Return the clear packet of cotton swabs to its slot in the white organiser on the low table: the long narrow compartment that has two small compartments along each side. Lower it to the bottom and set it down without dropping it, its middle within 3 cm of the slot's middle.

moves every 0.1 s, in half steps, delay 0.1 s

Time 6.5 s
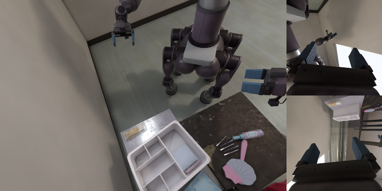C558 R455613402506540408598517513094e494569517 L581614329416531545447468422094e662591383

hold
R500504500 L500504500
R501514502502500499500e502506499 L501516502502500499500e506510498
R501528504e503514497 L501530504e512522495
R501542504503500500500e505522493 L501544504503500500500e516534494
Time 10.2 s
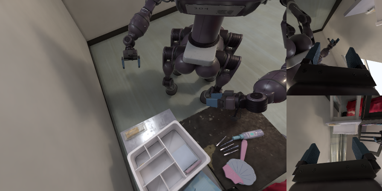C558 R455660402506540408598517513094e504601502 L554657334420548535440439447074e666637365

L392488503452514496500
L391490499452516494500
L391492496452518494500
L392496490452520494500
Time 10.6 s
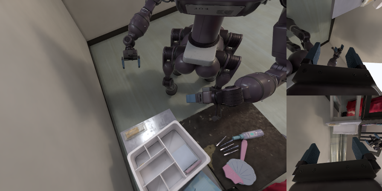C558 R455660402506540408598517513094e504601502 L531656334426562526433429479074e647644354

L393498486454520492500
L395498482454522489500
L398500479456524488500
L403504476456526488500
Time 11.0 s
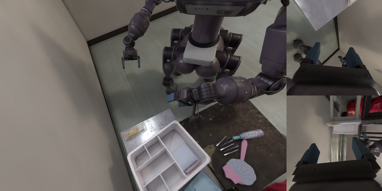C558 R455660402506540408598517513094e504601502 L512655331433573516428431510074e624646340

L406508473456528485500
L409510470457530484500
L413512466457530484500
L420516466459532483500
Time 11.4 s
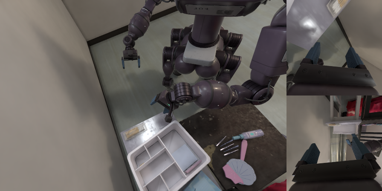C558 R455660402506540408598517513094e504601502 L490658324445583503428451549074e603640327

L426520463462532480500
L435526461462534477500
L441530461464536476500
L451534461465536475500
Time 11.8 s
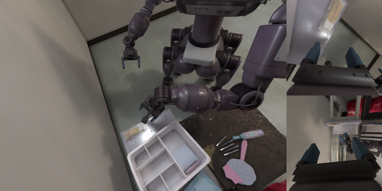C558 R455660402506540408598517513094e504601502 L476664316459591492439479576074e584630318

L459538459468536475500
L471546457473530478500e446460483
L481552456480524483500e455468491
L490546467489514491500
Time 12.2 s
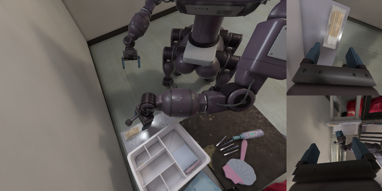C558 R455660402506540408598517513094e504601502 L471673308469594483453501588074e572621315

L496528480
L500514494500500500500
L502506499
hold
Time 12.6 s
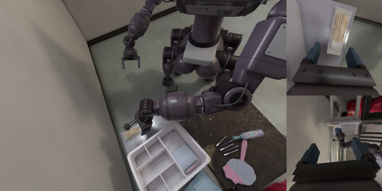C558 R455660402506540408598517513094e504601502 L471677305470594482455503589074e570620315

L500500500
hold
L496510501500504500500
L494522502500510500500
L491534502
L490536498500504500500
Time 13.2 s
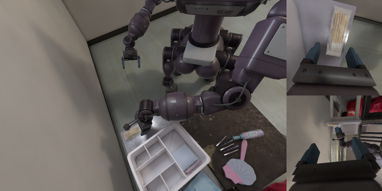C558 R455660402506540408598517513094e504601502 L470680306469594483459503591074e569621317

L490530498
L495518497500502500472
L499508498
hold
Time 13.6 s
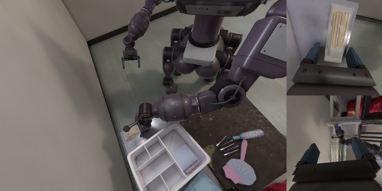C558 R455660402506540408598517514094e504601502 L468685305469594484460503592074e567621319

hold
hold
hold
R500500500500500500462
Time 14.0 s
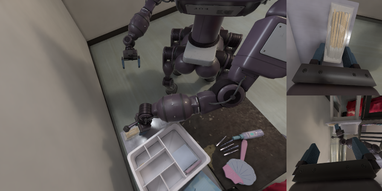C558 R455660402506540408598517514094e504601502 L468685305469594484460503592051e567621319

R502496487500494506500 L500498500
R504490470500488513500 L500492500
R507480444501480523500 L501486502
R512472421502472530500 L504480502
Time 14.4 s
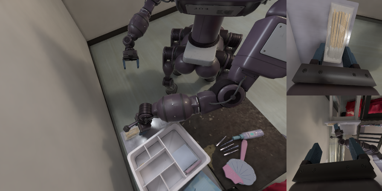C558 R456659398508541409595523519064e499602501 L468684305469594484460503592051e567621318

R514468406500468534500 L507470502
R513468402499466535500 L510462502
R513466399499466535500 L514450504503500500500
R515466398497466534500e391526443 L517442504e525492471
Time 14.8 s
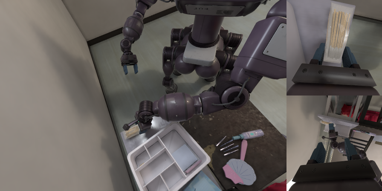C558 R459652379519544412580545540056e477605495 L470677306469594484460502592051e571620315

R519466397496466532500 L524434503510498502500e532492467
R519468397495466534500 L528432505517498504500e536496469
R516470396493466532500 L536432506521498506500e543500474
R518474398492466531500 L539436506522498505500e546500477
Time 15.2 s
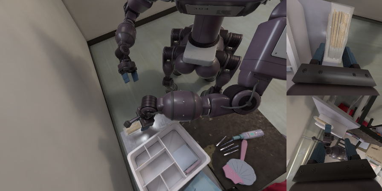C558 R463645354530547417551565556056e458613479 L476662307467594493459492591051e579620309

R521476398492464531500 L544438505525498505500
R522480400490462532500 L545444503525498505500
R522482402488462532500 L543456500525498505500
R524488408488462532500 L537466500522498505500
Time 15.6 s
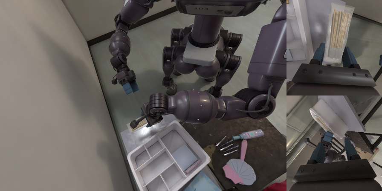C558 R467640333540549423519578560056e442618456 L485650308463593509458475587051e588620305

R528494413486462530500 L527476501518500503500
R528500418485462529500 L518486500511500501500
R527508430489470520500 L508494501506500500500
R526512444493482514500
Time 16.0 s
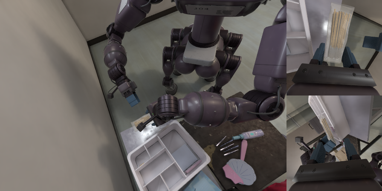C558 R473640316549551429488584553056e434620434 L490647308462591517458467585051e592621304

R520512462497492505500 L500500500
R513510478
R508506491500500500500
R503502497
